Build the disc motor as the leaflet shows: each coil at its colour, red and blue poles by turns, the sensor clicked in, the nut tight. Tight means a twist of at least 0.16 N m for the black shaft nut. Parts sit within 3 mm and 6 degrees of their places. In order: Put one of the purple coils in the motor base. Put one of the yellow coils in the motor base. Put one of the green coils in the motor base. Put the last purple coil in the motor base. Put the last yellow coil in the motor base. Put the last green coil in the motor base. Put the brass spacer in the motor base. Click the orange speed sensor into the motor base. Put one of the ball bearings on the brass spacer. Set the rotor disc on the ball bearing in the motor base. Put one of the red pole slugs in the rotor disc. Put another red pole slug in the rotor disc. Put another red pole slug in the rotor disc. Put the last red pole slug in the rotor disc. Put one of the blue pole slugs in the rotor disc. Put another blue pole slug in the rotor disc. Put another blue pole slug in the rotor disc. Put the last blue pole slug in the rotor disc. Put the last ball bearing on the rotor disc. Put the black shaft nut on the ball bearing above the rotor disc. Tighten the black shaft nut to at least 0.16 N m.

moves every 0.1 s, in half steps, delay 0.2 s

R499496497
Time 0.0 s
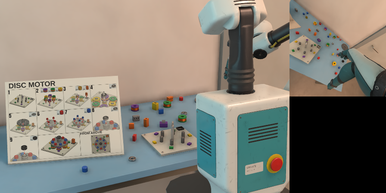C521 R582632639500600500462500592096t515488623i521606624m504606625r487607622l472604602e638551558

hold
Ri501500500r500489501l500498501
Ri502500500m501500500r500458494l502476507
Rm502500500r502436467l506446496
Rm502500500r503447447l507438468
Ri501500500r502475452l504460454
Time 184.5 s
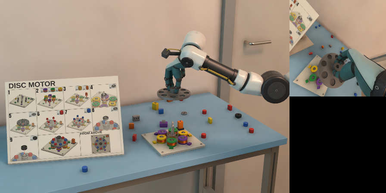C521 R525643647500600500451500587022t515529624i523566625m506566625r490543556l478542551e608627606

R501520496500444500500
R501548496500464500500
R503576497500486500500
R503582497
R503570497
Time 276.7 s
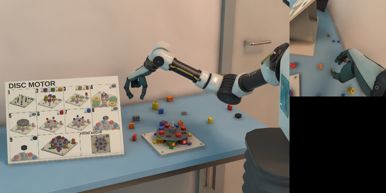C521 R487664689500600500405500530032t515523624i523570626m506570625r490540566l479539559e582646655

R465478548503482500500
R471482538503486500500
R480486527503490500500
R486488515502492499500
R494492505
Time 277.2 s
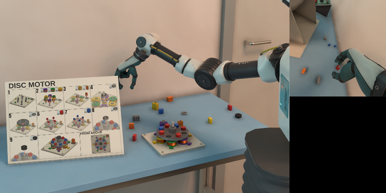C521 R477659704500600500401500515032t515523624i523570626m506570625r490540566l479539559e560629650

hold
hold
R505494496
hold
hold
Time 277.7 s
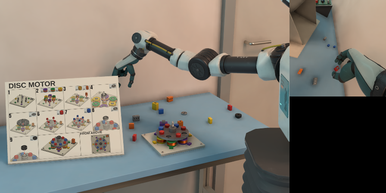C521 R475658706500600500401500512032t515523624i523570626m506570625r490540566l479539559e554618648

R504496495 B503500501
B509500504
B517500508
B524501512
B531501515
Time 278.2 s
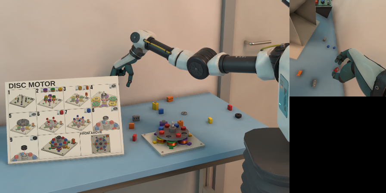C521 R472658705500600500401500511032t515523624i523570626m506570625r490540566l479539559e552618647

B536502517
B541502519
B543502521
B545502522
B544502521
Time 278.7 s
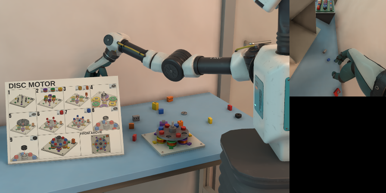C521 R443658695500600500400500505032t515523624i523570626m506570625r490540566l479539559e529618643

B544501521
B539501519
B536501518
B530501515
B523501511
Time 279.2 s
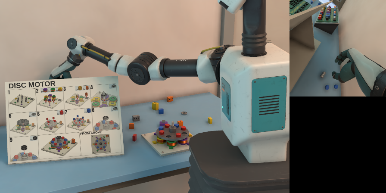C521 R409658680501600500400501497032t515523624i523570626m506570625r490540566l479539559e498618635

B516501507
B508500504
hold
hold
hold
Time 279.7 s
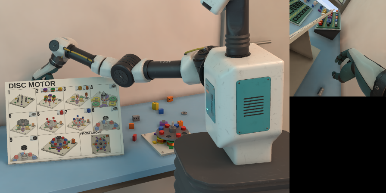C521 R395658673501600500400501494032t515523624i523570626m506570625r490540566l479539559e484618630

hold
hold
hold
hold
hold
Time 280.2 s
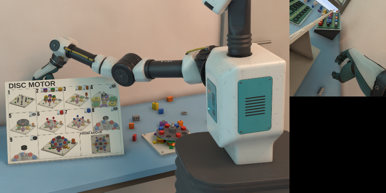C521 R395658673500600500400500494032t515523624i523570626m506570625r490540566l479539559e484618630

hold
hold
R505496496
hold
hold
hold
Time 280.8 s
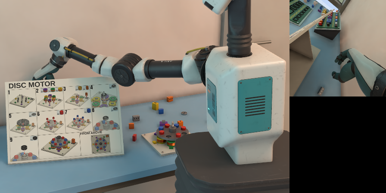C521 R396658673500600500400500494032t515523624i523570626m506570625r490540566l479539559e484618630

hold
R517468503
R528444513
R549446532
R563462543
R564480545
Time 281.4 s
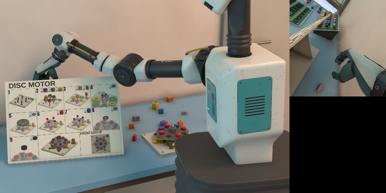C521 R399651676500600500400500494032t515523624i523570626m506570625r490540566l479539559e485619632

R560490542
R563500543
R564510545498500501500
R564536545
R560562542
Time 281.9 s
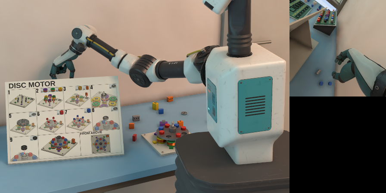C521 R415649689500600501400500494032t515523624i523570626m506570625r490540566l479539559e499624646

R539584525
R518592509
R505588497
R503576496
R503556496
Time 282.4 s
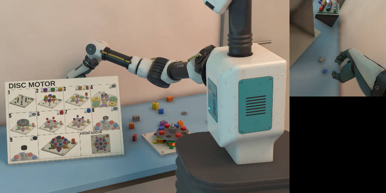C521 R425669696500600500400500494032t515523624i523570626m506570625r490540566l479539559e514629655

R505540496
R505518497
R505504497
hold
hold
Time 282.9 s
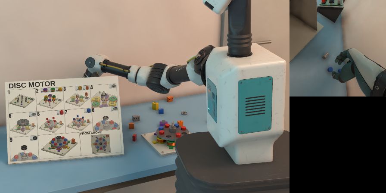C521 R425682696500600500400500494032t515523624i523570626m506570625r490540566l479539559e514634652

R503494496
hold
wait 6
R507494497
hold
hold
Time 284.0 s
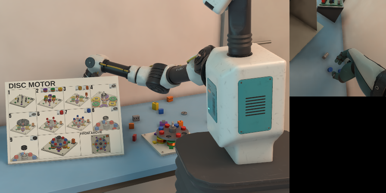C521 R425682696500600500400500494032t515523624i523570626m506570625r490540566l479539559e513634652

hold
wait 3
R503512496
R501528497
R500538496
R501536497
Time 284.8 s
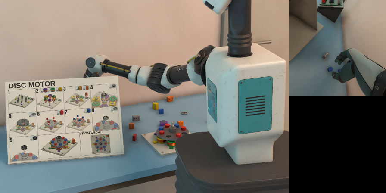C521 R425683696500600500400500494032t515523624i523570626m506570625r490540566l479539559e514634652

R503534496
R503524496
R505512496
hold
hold
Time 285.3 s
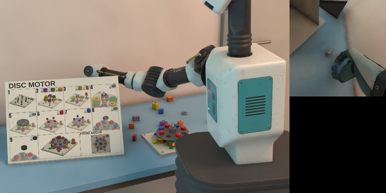C521 R424693696500600499400500494032t515523624i523570626m506570625r490540566l479539559e509636648

Rt500505500i500493500m500494500
Rt500511500i500487500m500488500
Rt500511500
Rt500509500m500495500
Rt500499500i500498499
Rt501504498i499496498m500497498r500500499l500500499
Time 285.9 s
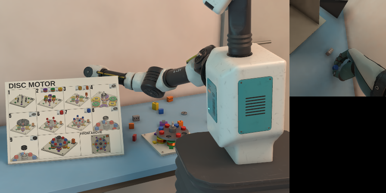C521 R424694697500600500400500494015t515531624i524560626m506561626r490540566l479539559e509636648

Rt501509497i499494498m500495498r500500497l500500498
Rt501513496i499494498m500494497l501500497
Rm500495498r500500497
Ri499493498m500494498r500500497l501501497
hold
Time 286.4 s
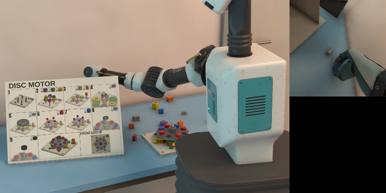C521 R424694697500600500400500494013t515531624i524559625m506560625r490540564l479539557e509636648

Rr500500497l500500498
Rr500501497l500500498
R505490496
R505472496
R505448497r500501498l500501498
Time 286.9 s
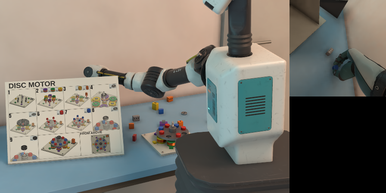C521 R424694697500600500400500494013t515531624i524558626m507559625r490540560l479539554e509636648

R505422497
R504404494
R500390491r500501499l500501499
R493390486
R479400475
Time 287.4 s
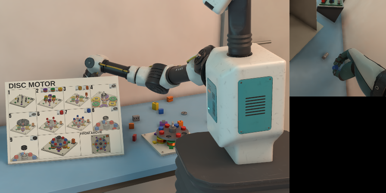C521 R424679696500600500400500494013t515531624i524558626m507559625r490542557l478541551e513633652

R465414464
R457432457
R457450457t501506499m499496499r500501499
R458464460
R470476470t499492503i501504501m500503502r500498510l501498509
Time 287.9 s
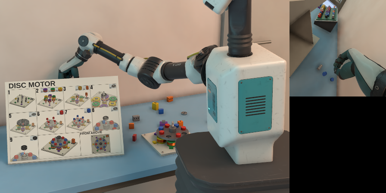C521 R417655690500600500400500494000t516541621i523553624m506554623r490543556l478541551e504627649

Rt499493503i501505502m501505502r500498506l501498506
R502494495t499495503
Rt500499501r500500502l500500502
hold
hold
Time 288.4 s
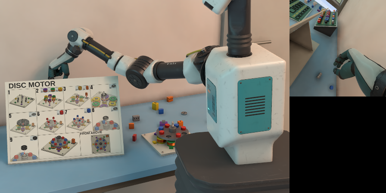C521 R410650684500600500400500494007t515535624i524557626m507557625r490541563l479539557e496624643

Rt500497501i500504501m499499499
Rt499485503i499518503m499491490
Rt500472502i498530502m499483472
Rt500462499i492540497m500486462r500499501l500500501
Rt501468497i493530496m500496462
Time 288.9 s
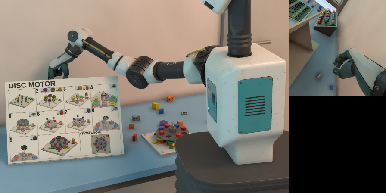C521 R410650684500600500400500494012t515532626i524563627m506555623r490541564l479539559e496624643

Rt501479497i495519496m501501478
Rt500488497i497507498r500500501
Rm501501496
Rt500501500i499498500m500501497
R505494497499498507500t500516501i500489501
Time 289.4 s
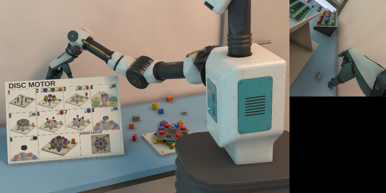C521 R410651684500600500400500494068t515491624i516605624m506543577r490540566l478539560e496624643

R510494497498494519500i500488501
R513492498497492521500t500513501i500485501
R512492497496492520500t500511500i500486501
R506494495498496514500t500513500i500487500
Rt500512500i500489500
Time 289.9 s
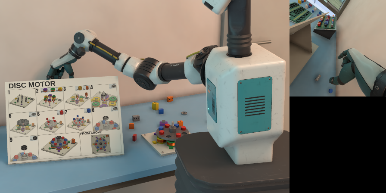C521 R410650684490600499401490490049t515504625i515592625m506544574r490540566l478539560e504628648

Rt500510500i500489500
R503496496t500509500i500488500
Rt500508500i500495500
Rt500503500i500495500
hold
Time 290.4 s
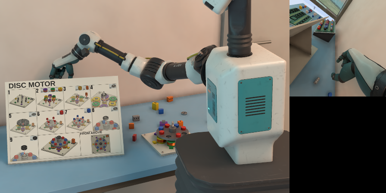C521 R410650683484599498402484489024t515520625i515573626m506544574r490540566l478539560e509628651

Rt500504499i500492499m500500499r500500499l500500499
R503498496i500496499m501500500l501500500e496494495
Rt500502500i499500500m500500501r499500500e497488495
Rm500500501r500500501e499482494
Re498478492
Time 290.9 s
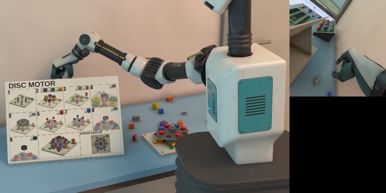C521 R410650683484599497402484489013t515526624i516565625m506544573r490540565l479539559e509628651

Re497474490
Re497474490
R504498498e497476490
R504496498e497480493
Re497486495
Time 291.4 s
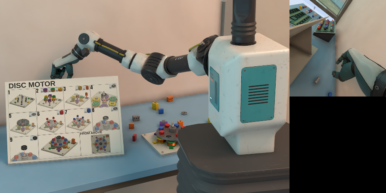C521 R411650683484599497402484489015t515526625i515568626m506543574r490540566l479539560e509622650

hold
hold
hold
hold
hold
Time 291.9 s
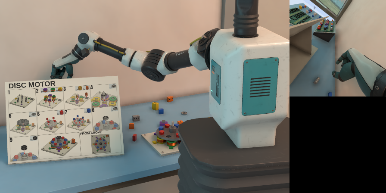C521 R411650684484599497402484489015t515526625i515568626m506543574r490540566l479539560e509620649

B498498503
B494492511
B490485522
R506496504 B486478532
B482473539
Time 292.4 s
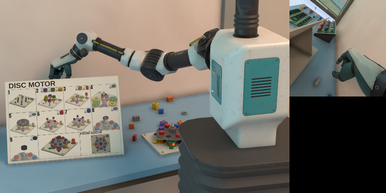C521 R408650682484599497402484486015t515526625i515568626m506543574r490540566l479539560e509620650

B480471542
B480471541
B482474538
B486479531
B490485522
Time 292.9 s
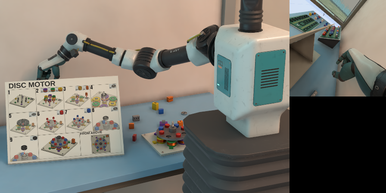C521 R397650675485599495405484473015t515526625i515568626m506543574r490540566l479539560e501620656

B495493510
hold
hold
hold
hold
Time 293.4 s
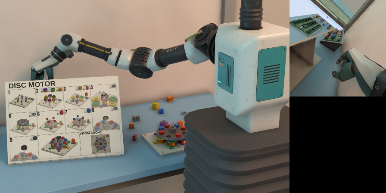C521 R393650670485599494407484467015t515526625i515568626m506543574r490540566l479539560e497620659

hold
hold
hold
hold
hold
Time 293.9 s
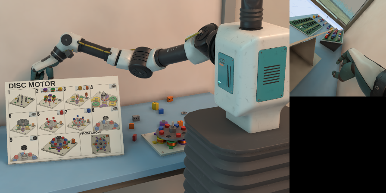C521 R393650671485599494407484468015t515526625i515568626m506543574r490540566l479539560e497620659

hold
hold
R516500496500492498500
R531506491500480498500
R550514486501466496500
R566520484500456492500
